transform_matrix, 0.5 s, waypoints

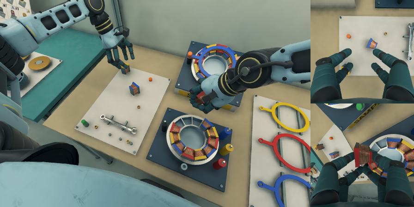R 422 0 1060, 20 35 -91, -47 -79 -40, 26, tips 19 -19 130, 19 23 131, -19 6 130, -19 -3 130. L 525 329 1032, -1 -39 -92, -100 1 0, 44, tips 18 30 131, 19 -30 131, -19 -29 131, -19 29 131. Base. Camera 120 28 1445, 51 21 -83, 38 -93 0
right matrix: 0.860 -0.469 0.201 0.422 -0.510 -0.785 0.351 0.000 -0.007 -0.405 -0.914 1.060; gripper: 0.026; thumb: 0.019 -0.019 0.130; index: 0.019 0.023 0.131; middle: -0.019 0.006 0.130; ring: -0.019 -0.003 0.130
left matrix: -0.004 -1.000 -0.006 0.525 -0.919 0.006 -0.394 0.329 0.394 0.004 -0.919 1.032; gripper: 0.044; thumb: 0.018 0.030 0.131; index: 0.019 -0.030 0.131; middle: -0.019 -0.029 0.131; ring: -0.019 0.029 0.131
base: 0.000 0.000 0.000

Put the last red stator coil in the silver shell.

right matrix: 0.648 -0.732 0.211 0.423 -0.762 -0.622 0.181 -0.002 -0.001 -0.278 -0.961 1.046; gripper: 0.012; thumb: 0.019 0.004 0.120; index: 0.019 -0.017 0.108; middle: -0.019 -0.027 0.105; ring: -0.019 0.031 0.103
left matrix: -0.006 -1.000 -0.003 0.552 -0.978 0.007 -0.207 0.364 0.207 0.001 -0.978 1.022; index: 0.019 -0.031 0.131; middle: -0.019 -0.030 0.131
